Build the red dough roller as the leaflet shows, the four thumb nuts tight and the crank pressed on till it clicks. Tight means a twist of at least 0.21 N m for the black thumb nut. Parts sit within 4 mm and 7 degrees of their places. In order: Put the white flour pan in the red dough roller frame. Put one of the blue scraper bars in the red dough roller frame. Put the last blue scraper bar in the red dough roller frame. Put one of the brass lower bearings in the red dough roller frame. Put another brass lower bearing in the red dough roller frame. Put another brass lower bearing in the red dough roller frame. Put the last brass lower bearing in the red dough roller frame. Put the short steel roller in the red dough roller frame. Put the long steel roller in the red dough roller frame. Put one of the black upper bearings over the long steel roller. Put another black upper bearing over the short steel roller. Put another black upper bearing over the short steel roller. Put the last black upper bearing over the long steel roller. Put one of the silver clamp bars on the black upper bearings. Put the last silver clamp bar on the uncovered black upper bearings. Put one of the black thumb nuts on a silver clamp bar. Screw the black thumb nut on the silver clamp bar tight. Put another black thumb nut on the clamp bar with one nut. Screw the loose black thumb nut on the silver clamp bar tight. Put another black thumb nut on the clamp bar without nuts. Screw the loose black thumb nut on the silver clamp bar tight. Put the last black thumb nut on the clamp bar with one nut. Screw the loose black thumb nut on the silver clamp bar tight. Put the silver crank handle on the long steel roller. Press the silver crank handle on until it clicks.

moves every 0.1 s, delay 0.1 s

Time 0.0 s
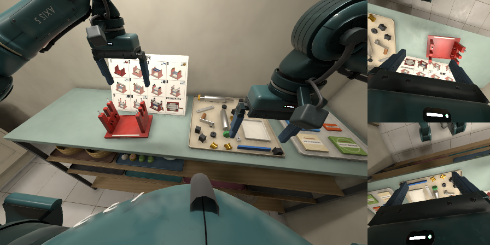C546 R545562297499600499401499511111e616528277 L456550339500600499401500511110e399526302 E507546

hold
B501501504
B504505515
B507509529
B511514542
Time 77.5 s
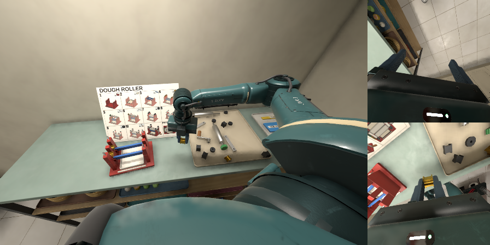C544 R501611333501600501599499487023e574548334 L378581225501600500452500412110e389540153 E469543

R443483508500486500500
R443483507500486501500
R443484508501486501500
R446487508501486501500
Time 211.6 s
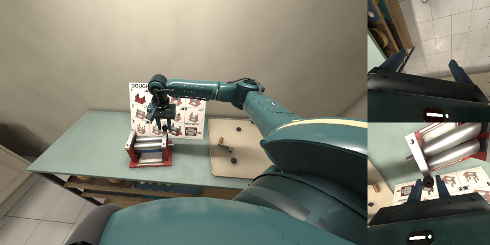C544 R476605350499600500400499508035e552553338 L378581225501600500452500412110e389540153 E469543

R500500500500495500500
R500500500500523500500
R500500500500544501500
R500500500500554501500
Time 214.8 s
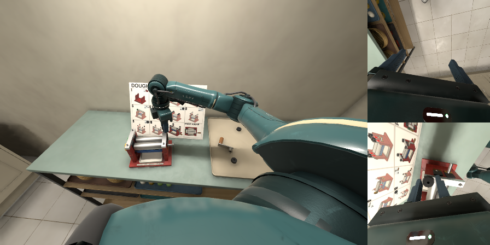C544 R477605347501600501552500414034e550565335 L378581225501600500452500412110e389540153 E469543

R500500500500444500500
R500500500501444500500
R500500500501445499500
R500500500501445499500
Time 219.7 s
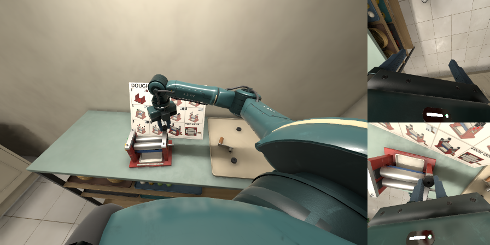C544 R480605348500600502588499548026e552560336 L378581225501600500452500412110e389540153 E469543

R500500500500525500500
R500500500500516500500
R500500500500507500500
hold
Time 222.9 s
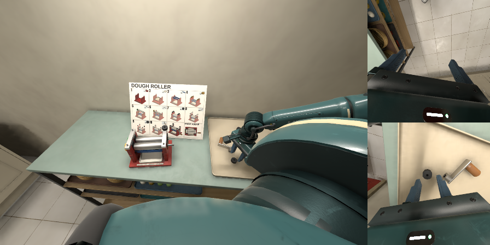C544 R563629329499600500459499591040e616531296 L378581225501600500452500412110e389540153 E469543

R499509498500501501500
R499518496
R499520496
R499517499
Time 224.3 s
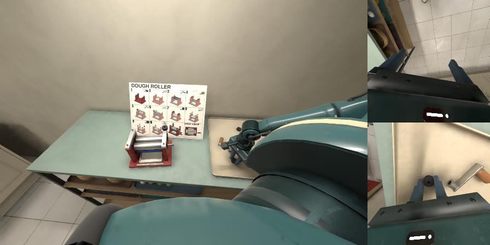C544 R562638327498600500460499592026e614535300 L378581225501600500452500412110e389540153 E469543

R498474501
R490462501500494500500
R479457501500487500500e503499493
R465464501500479500500e497512508
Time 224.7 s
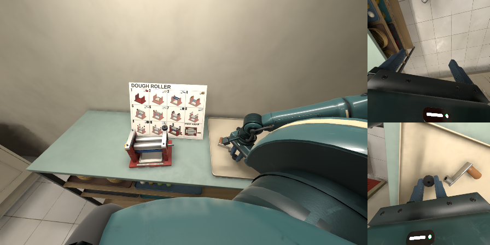C544 R561630328498600500459499591026e615531296 L378581225501600500452500412110e389540153 E469543

R453473501500471500500e487525526
R448479501499468500500
R448481501500469500500
R447482501500468500500
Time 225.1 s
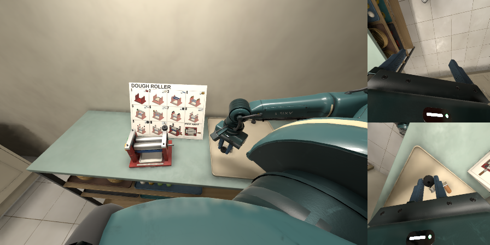C544 R541615328498600499426499567026e611540305 L378581225501600500452500412110e389540153 E469543

R447484502500468500500
R447483502500469500500
R448482502500469500500
R447482501500469500500
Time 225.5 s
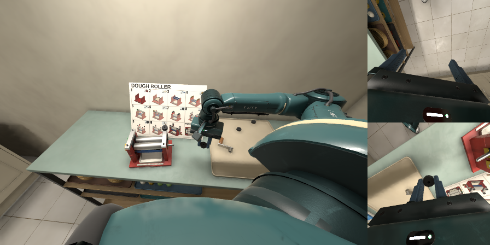C544 R517607328499600499403499524026e593554322 L378581225501600500452500412110e389540153 E469543

R446482501500469500500
R447482501500468501500
R449484501500469501500e448490518
R455492500500472500500e454486513
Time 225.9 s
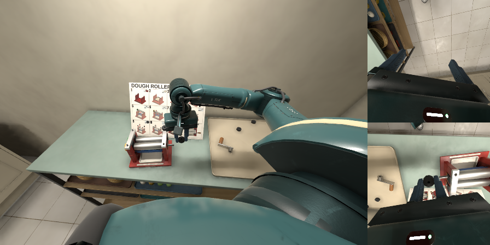C544 R496600328500600498402500483026e568558334 L378581225501600500452500412110e389540153 E469543

R463500500500477500500e464493507
R478509500500486501500
R492514500
R499510500500499501500
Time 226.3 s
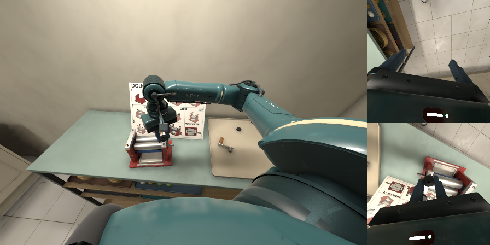C544 R477598328501600498416499445026e552555337 L378581225501600500452500412110e389540153 E469543

hold
hold
hold
R500501501
R500503501
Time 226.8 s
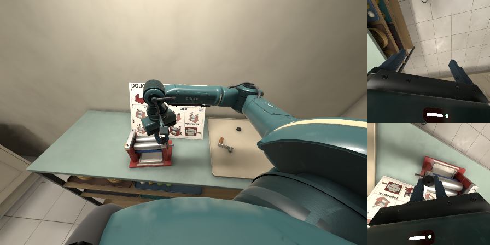C544 R477601328500600498417499444026e552556337 L378581225501600500452500412110e389540153 E469543

R501505500501500500500
R501505500
R501505500
R500505500
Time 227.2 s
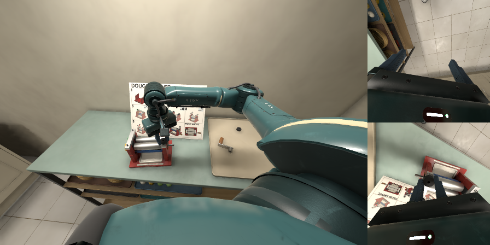C544 R477603328500600499417499444026e553557337 L378581225501600500452500412110e389540153 E469543

R500504499
hold
hold
R500501500500522500500
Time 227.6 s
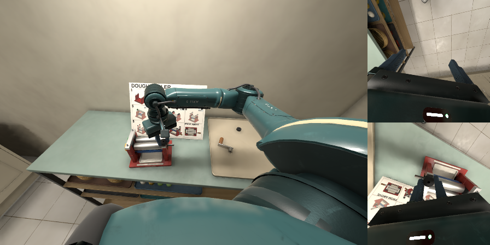C544 R477604328500600499417499444026e553558337 L378581225501600500452500412110e389540153 E469543

R500501500500544500500
R500501500500552500500
R500501500500553500500
R500501500500552500500
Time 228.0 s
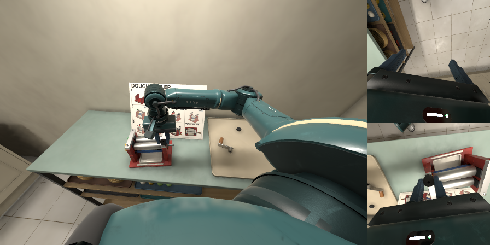C544 R477604329499600499400499493026e553559337 L378581225501600500452500412110e389540153 E469543

R500501500500552500500
R500501500500552500500
R500501500500553500500
R500501500500553500500e500497501
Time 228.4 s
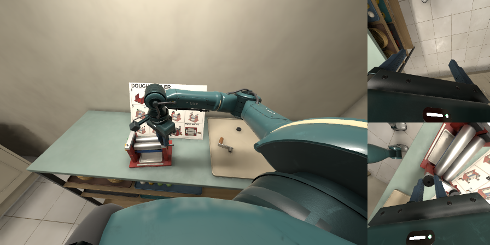C544 R479604329499600499425499566026e553562336 L378581225501600500452500412110e389540153 E469543

R500502500500552500500
R500502500500552499500
R500502500500552499500
R500502500500553500500e501500500
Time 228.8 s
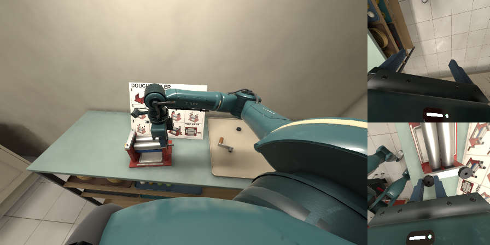C544 R480604329499600501505499600026e552562336 L378581225501600500452500412110e389540153 E469543

R500502500500552500500e501493502
R500502500500552500500
R500502500500552500500
R500501500500552499500
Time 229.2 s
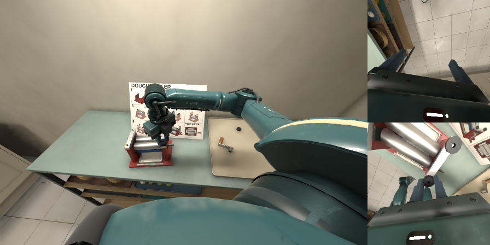C544 R481604327500600501574499567026e553561336 L378581225501600500452500412110e389540153 E469543

R500501500500553500500e500496501
R500501500500552500500
R500501500500552499500
R500501500500552500500
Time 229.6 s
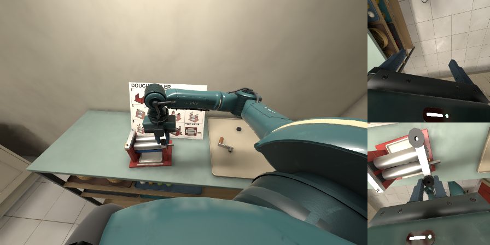C544 R480604326501600501600499494026e553561336 L378581225501600500452500412110e389540153 E469543

R500501500500552500500e500503499
R500501500500552499500
R500502500500549500500
R500502500500530500500
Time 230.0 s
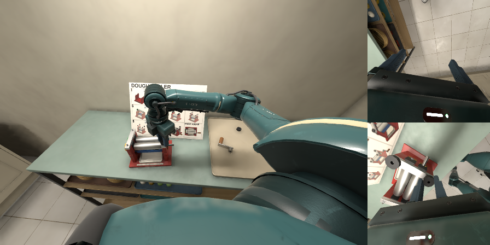C544 R479604325501600500567499425026e552563335 L378581225501600500452500412110e389540153 E469543

R500502500500511499500
hold
hold
R500500500500500500500
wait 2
